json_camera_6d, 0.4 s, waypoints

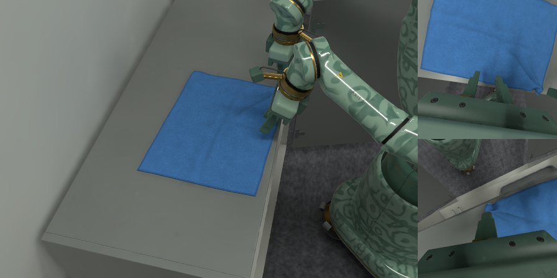R 187 -158 1063, 4 65 76, -44 69 -57, 0. L 134 -40 954, -30 52 80, 30 -74 60, 35. Camera 1613, -6 -65 -76
{"right": {"position": [0.187, -0.158, 1.063], "rotation": [0.898, 0.309, -0.314, -0.438, 0.695, -0.570], "gripper": 0.000}, "left": {"position": [0.134, -0.040, 0.954], "rotation": [-0.904, -0.421, -0.070, 0.299, -0.742, 0.600], "gripper": 0.035}}

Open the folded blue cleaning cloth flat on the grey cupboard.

{"right": {"position": [0.181, -0.130, 1.082], "rotation": [0.946, 0.217, -0.243, -0.322, 0.728, -0.605], "gripper": 0.003}, "left": {"position": [0.133, -0.040, 0.953], "rotation": [-0.904, -0.421, -0.070, 0.299, -0.742, 0.600], "gripper": 0.035}}
